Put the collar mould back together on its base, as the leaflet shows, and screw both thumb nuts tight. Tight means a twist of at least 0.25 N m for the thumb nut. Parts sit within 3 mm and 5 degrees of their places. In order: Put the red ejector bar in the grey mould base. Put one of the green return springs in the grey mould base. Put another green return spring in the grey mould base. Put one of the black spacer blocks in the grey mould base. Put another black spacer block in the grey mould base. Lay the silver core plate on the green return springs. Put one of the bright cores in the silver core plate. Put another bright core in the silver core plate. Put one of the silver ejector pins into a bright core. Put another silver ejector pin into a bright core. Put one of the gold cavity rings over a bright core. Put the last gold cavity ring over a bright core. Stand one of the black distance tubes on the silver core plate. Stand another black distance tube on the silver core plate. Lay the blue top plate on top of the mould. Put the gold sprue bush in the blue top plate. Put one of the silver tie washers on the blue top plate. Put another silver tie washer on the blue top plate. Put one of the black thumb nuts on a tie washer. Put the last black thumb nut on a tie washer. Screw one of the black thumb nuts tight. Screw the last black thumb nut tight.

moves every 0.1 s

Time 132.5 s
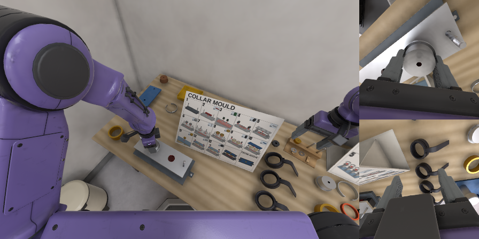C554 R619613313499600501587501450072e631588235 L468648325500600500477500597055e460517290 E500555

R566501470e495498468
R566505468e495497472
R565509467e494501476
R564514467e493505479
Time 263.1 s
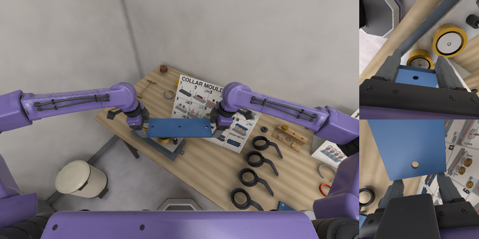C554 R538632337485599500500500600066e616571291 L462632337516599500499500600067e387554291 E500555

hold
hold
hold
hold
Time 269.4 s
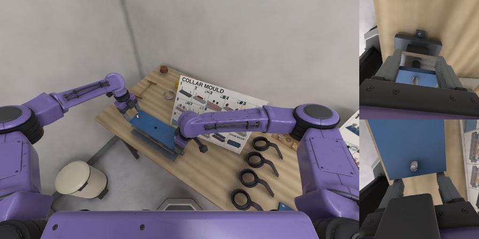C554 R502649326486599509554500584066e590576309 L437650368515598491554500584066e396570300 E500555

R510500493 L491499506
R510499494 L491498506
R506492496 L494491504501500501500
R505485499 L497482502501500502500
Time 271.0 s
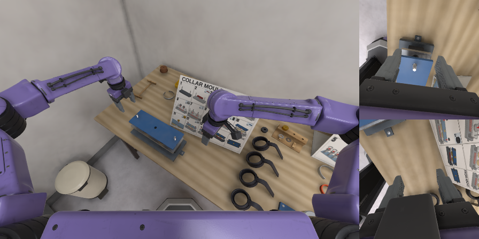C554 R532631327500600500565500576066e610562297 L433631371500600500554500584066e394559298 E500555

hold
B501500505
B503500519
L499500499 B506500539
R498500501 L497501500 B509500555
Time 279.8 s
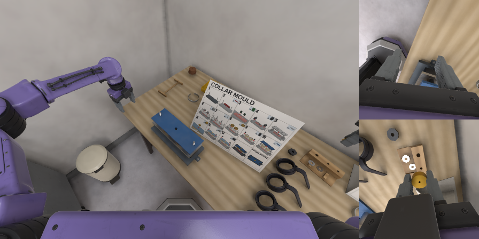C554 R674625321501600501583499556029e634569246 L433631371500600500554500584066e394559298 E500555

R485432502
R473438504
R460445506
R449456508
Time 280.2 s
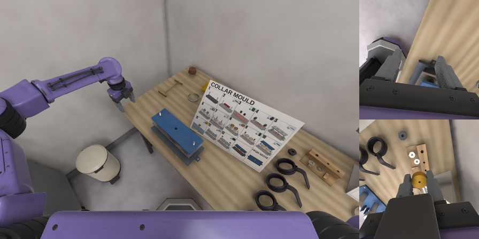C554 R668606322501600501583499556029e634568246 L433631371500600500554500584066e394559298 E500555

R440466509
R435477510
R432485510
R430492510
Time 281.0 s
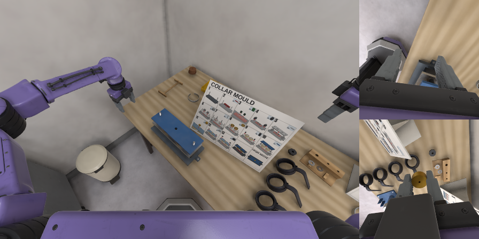C554 R624594328502600500583498556029e634566249 L433631371500600500554500584066e394559298 E500555

R429509510
R429511510
R429513510
R430515509e492488532
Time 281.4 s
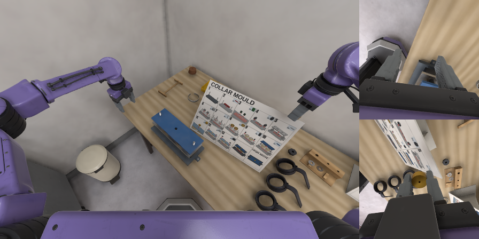C554 R601597331501600500583499556029e633562256 L433631371500600500554500584066e394559298 E500555

R430516509e490490535
R430516509
R430517510
R430517509
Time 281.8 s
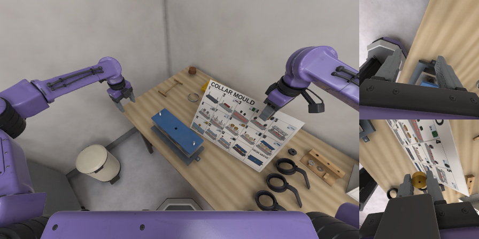C554 R578602334501600500583499556029e629558269 L433630371500600500554500584066e394559298 E500555

R431518509e476491546
R431518509
R431519509
R431520509
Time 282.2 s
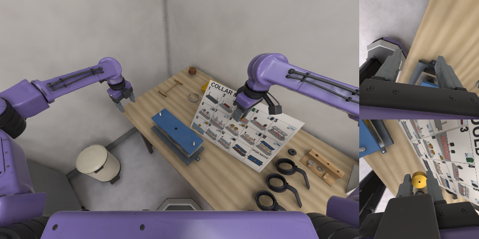C554 R559607337502600500583499556029e620555284 L433631371500600500554500584066e394559298 E500555

R431521509e460497545
R431521509e457501543
R432522509e453504541
R432523509e449504538
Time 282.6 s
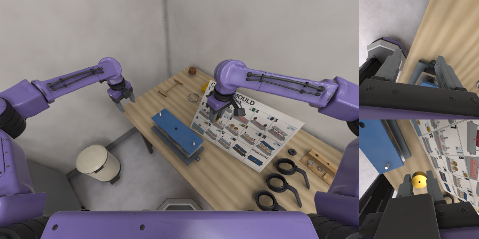C554 R534615341501600500583499556029e606554299 L433631371500600500554500584066e394559298 E500555

R433524509e446507535
R433526508e445511531
R434528508e444515527
R438531507e446519522
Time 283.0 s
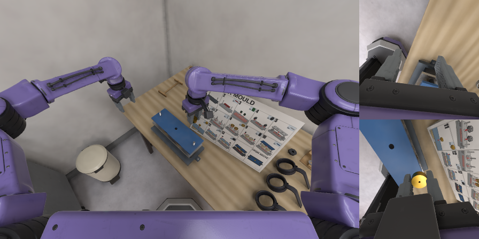C554 R515622343501600500582499557029e588556310 L433631371500600500554500584066e394559298 E500555

R444534507
R456534505
R470532503
R484525501
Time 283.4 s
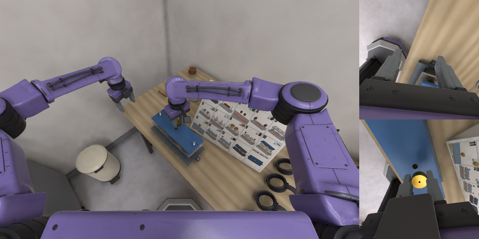C554 R497633346501600500583499556029e573562314 L433631371500600500554500584066e394559298 E500555

hold
hold
R499502499
hold
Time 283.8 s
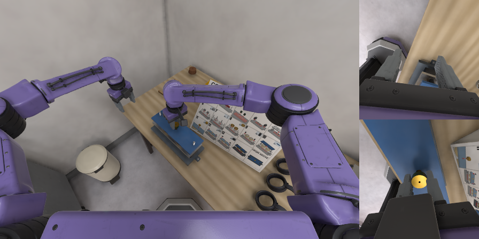C554 R495637346500600500582499557029e570564315 L433631371500600500554500584066e394559298 E500555

hold
hold
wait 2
R501501499
R501502499
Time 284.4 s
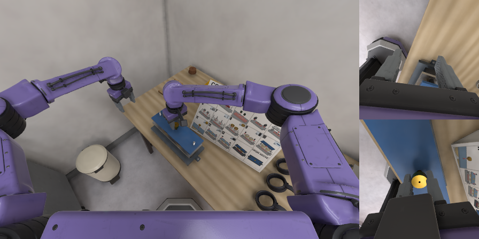C554 R495637346500600500582500557029e570564315 L433631371500600500554500584066e394559298 E500555

R501504499
R500505500
R500506500
R500506500
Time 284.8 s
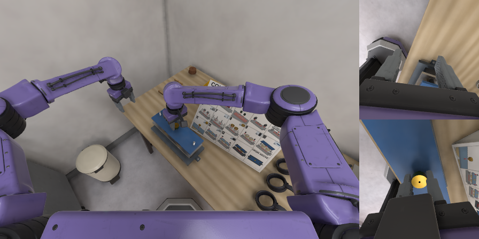C554 R495639346500600500583500556029e570565315 L433631371500600500554500584066e394559298 E500555

R500506500
R500506500e501507500
R500506500
R500505500
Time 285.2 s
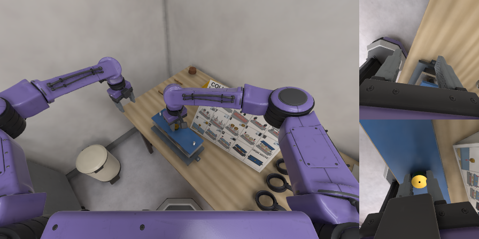C554 R495641346500600500582500557029e570567315 L433631371500600500554500584066e394559298 E500555

R500505500
R500504500
hold
hold
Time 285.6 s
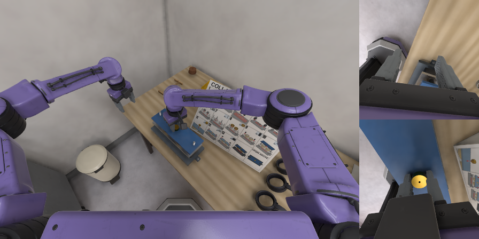C554 R495643346501600500583500556029e570568315 L433631371500600500554500584066e394559298 E500555

hold
R500500499500500500514
R500500499500500500513
hold
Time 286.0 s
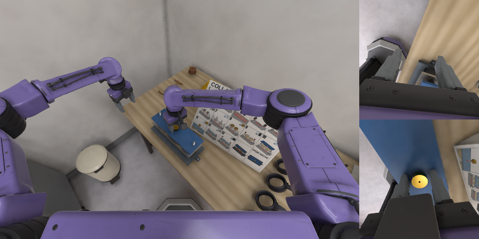C554 R495643346500600500583500557042e570568315 L433631371500600500554500584066e394559298 E500555

hold
R500499500
R500492500
R501483500
R503474500
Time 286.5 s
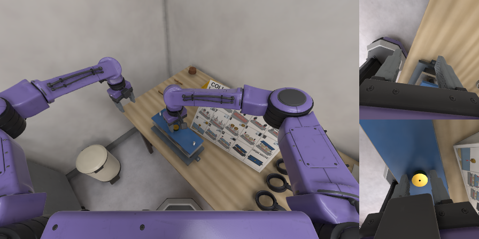C554 R495642346500600500583500557042e570566315 L433631371500600500554500584066e394559298 E500555

R508470498501500501500e514484497
R521467495e527483494
R535467491502500502500e543484489
R550468488e554482483
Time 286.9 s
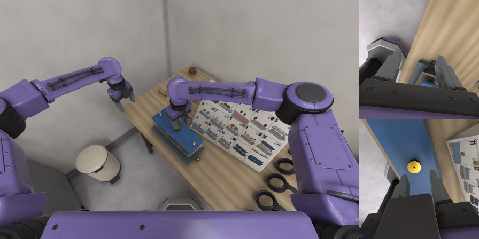C554 R500631344499600502582500557042e578561313 L433631371501600500554500584066e394559298 E500555

R558472486502500502500e559483477
R563475484502500501500e562488471
R564478484502500501494e563493465
R565480483502499501500e562497459
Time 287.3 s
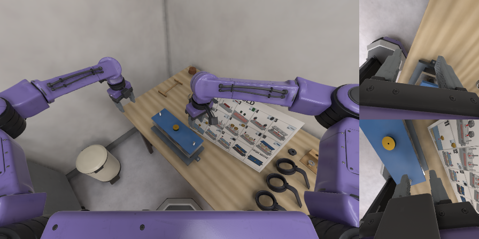C554 R520622340497600505582500557036e598556304 L433631371500600500554500584066e394559298 E500555

R565481484502499501500e559499454
R566482483502500502500e556502448
R566483483502500501500e551506445
R566485483502500501500
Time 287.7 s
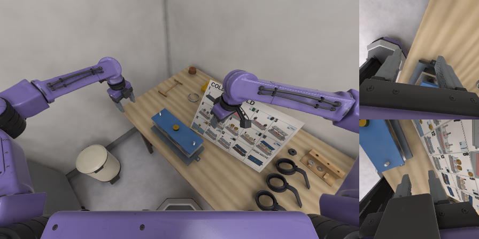C554 R541615335494599508582500557036e617557288 L433631371500600500554500584066e394559298 E500555

R566486483502500501500
R567486484502500501500
R566487483502500501500
R563488484502500501500
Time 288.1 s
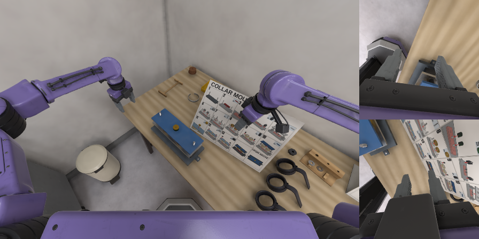C554 R563611330492599511582500557036e630561267 L433631371500600500554500584066e394559298 E500555

R559489485502500501500
R552491487501500501500
R546492489501500501500
R547492489501500501500
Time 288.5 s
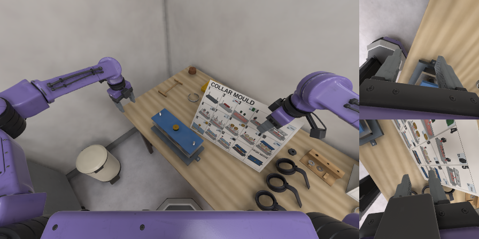C554 R581607325490599514582500557036e634566250 L433631371500600500554500584066e394559298 E500555

R552492488502500501500
R559491485502500501500
R564492483502500501500
R567493483502500501500e495514460
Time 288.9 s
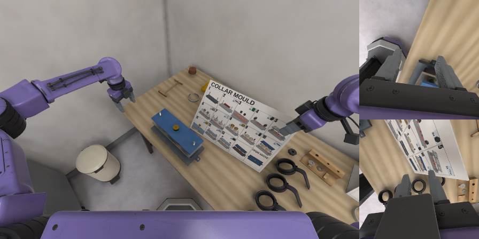C554 R599604321488598516582500557036e634572236 L433631371500600500554500584066e394559298 E500555

R568495483502500501500
R568497483502500501500
R568498483502500501500
R568501483503500502500
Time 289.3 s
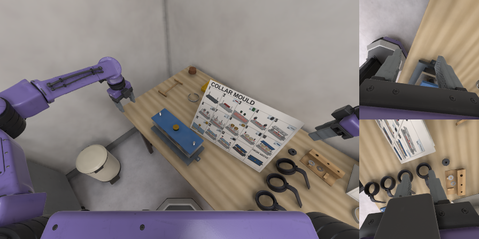C554 R622603315486597519582500558036e632576225 L433631371500600500554500584066e394559298 E500555

R568505483503500502500
R568510484503500501500
R566515484502500501500
R564523484502500501500
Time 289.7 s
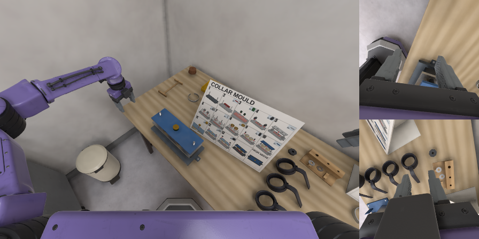C554 R641604311484596522582500558036e631579222 L433630371500600500554500584066e394559298 E500555

R560530485502500501500
R554540487503500501500
R546549489503500501500e497517503
R534558492503500501500
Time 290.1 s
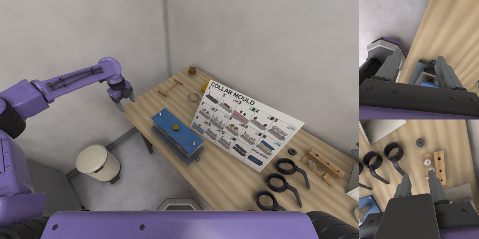C554 R660614306482595524581501558036e630582222 L433631371500600500554500584066e394559298 E500555

R522564495503500501500
R511568498503500501500
R504568499503500501500
R501565500503500501500e495518502
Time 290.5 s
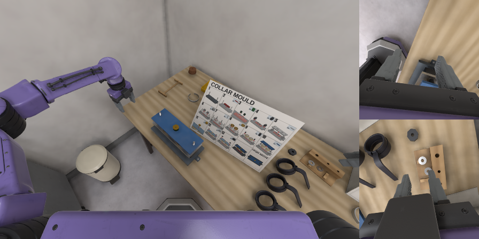C554 R668638305479594528581501559036e629588222 L433631371500600500554500584066e394559298 E500555

R500560500e495518503
R500548501502500500500e496516505
R500536500
R500521500
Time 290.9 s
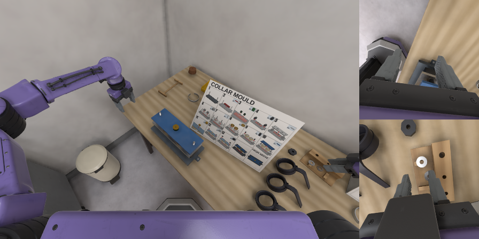C554 R668656305478593530581501559036e627593224 L433631371500600500554500584066e394559298 E500555

R500510500501501500500
hold
R500500500
hold
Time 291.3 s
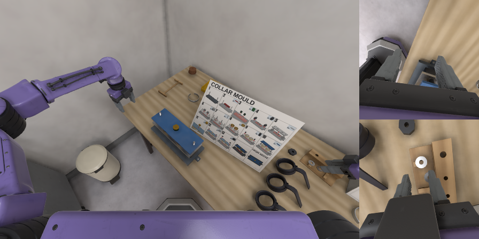C554 R668658305478593531581500558036e627594224 L433631371500600500554500584066e394559298 E500555

hold
R500510500
R500520500
R500529500
R500529500500499499500
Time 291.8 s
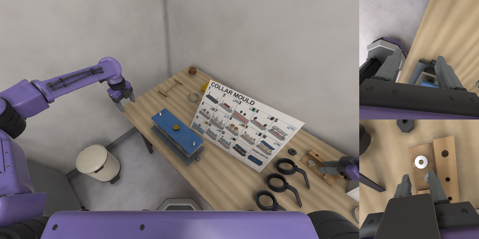C554 R668662305478593530581501558036e627595225 L433631371500600500554500584066e394559298 E500555

R500524500e498509506
R500517500
hold
R500504499
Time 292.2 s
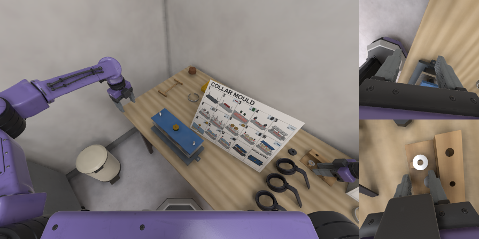C554 R668670305478593530581500559036e627597227 L433631371500600500554500584066e394559298 E500555

R499502498
R497502496
R496501495
R494501494
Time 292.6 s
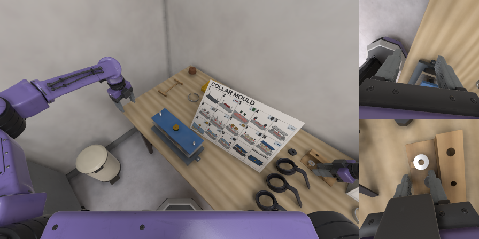C554 R667670304479593531581499559036e626597226 L433631371500600500554500584066e394559298 E500555

R494501494
R494501495
R494500495
R495500496
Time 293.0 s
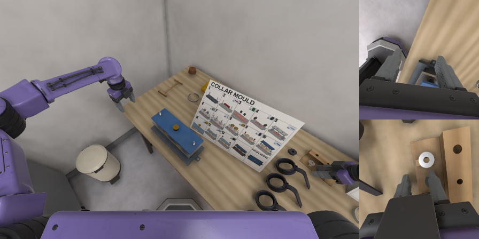C554 R666670303479593531581499559036e625597223 L433631371500600500554500584066e394559298 E500555

R496500497
hold
hold
hold
R500501500500501501500
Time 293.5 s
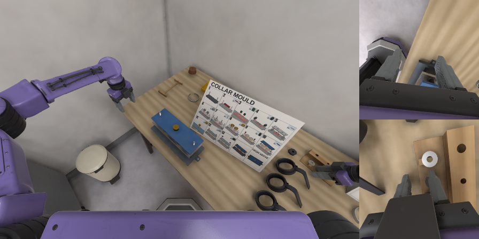C554 R665670302478593530581500559036e625597222 L433631371500600500554500584066e394559298 E500555

R500500500
R500497500
R500493500
R500487500
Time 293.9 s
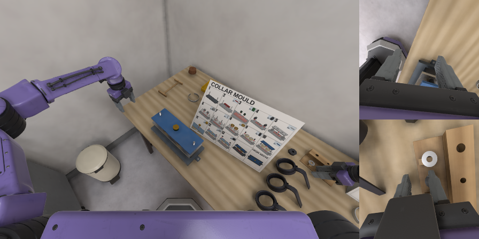C554 R665669302478593531581500558036e625597222 L433631371500600500554500584066e394559298 E500555

R500482500499500499500e501495497
R501480499494500496500e504489499
R504481499488500492500e508483504
R508483500482500488500
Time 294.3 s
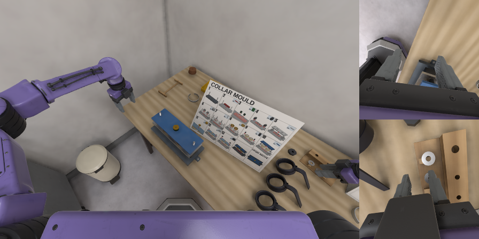C554 R665665302480594528582500558036e626594222 L433631371500600500554500584066e394559298 E500555

R513486502479500486500
R515490504480500486500
R515494505484500488500
R510498503490500492500
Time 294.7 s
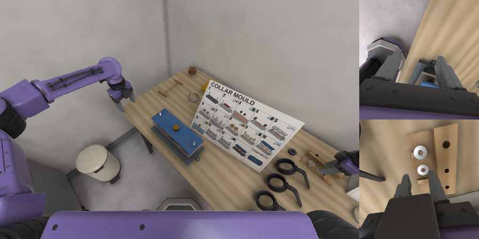C554 R669660302496600504582501558036e631585229 L433631371500600500554500584066e394559298 E500555

hold
hold
hold
hold
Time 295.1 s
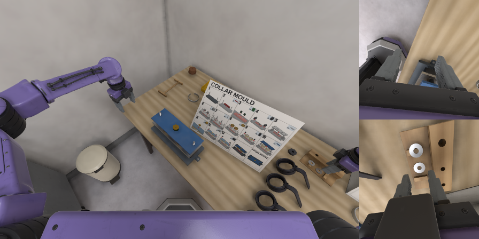C554 R671660303500600500582500558036e632583232 L433631371500600500554500584066e394559298 E500555

hold
R500510501
R500520501
R500528501500499501500
R500529501e502499513
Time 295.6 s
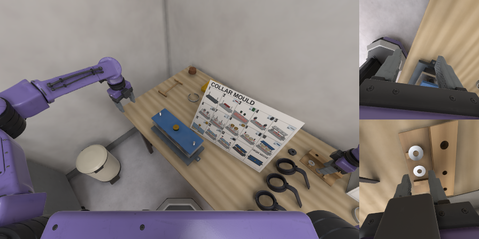C554 R671665303500600500582500558036e633582234 L433631371500600500554500584066e394559298 E500555

R501524500e501500511
R501517499500500499500
R500509499
hold
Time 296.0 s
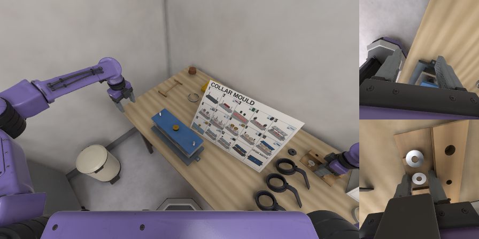C554 R671672303499600500581501558036e633582237 L433631371500600500554500584066e394559298 E500555

hold
hold
R500500500500500500464
hold
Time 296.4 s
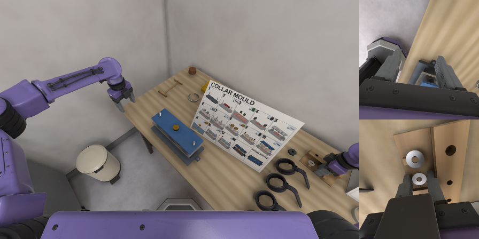C554 R671672303500600500581500558025e633582237 L433631371500600500554500584066e394559298 E500555

hold
R500499501
R500491501
R500480501
R500465500
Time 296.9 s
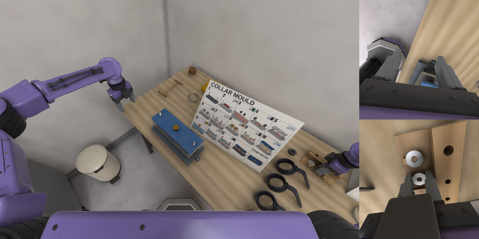C554 R671671303500600500581500558025e633582236 L433631371500600500554500584066e394559298 E500555

R500452499
R500441499500500501500
R500434499e498501487
R500430500
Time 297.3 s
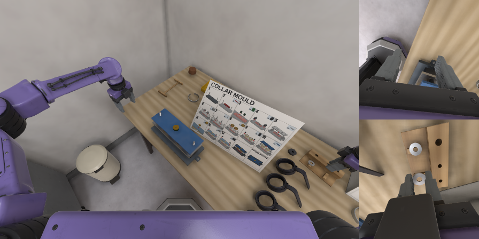C554 R671655303500600501581500558025e632583230 L433631371500600500554500584066e394559298 E500555

R500429500
R499429500
R498430500
R493430502
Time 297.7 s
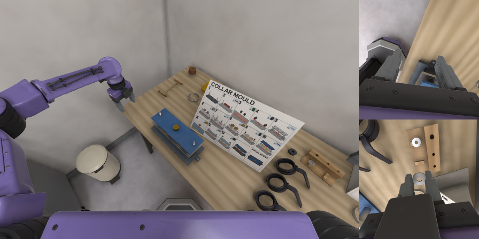C554 R671628303500600501581500558025e632580229 L433630371500600500554500584066e394559298 E500555

R487432504
R475438509
R463445513
R451456517
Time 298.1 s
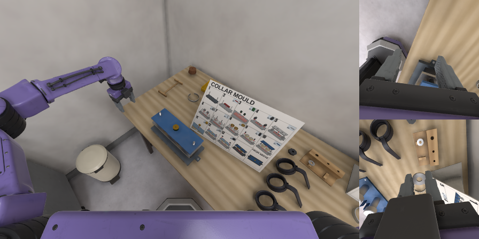C554 R664607305500600501581500558025e633576231 L433630371500600500554500584066e394559298 E500555

R442467520
R436479521
R433489521
R432497521
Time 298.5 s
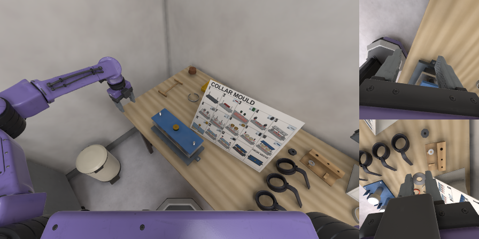C554 R645598312500600500581499558025e634572233 L433630371500600500554500584066e394559298 E500555

R431502520
R431506519
R430509518
R430513516
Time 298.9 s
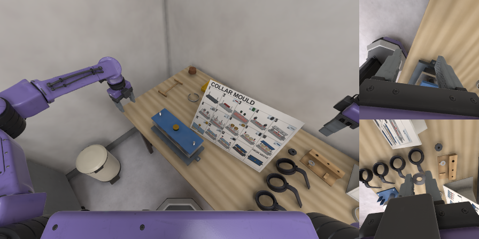C554 R623599318500600500581500558025e634570239 L433630371500600500554500584066e394559298 E500555

R430515515
R431517513
R431518512
R431520510
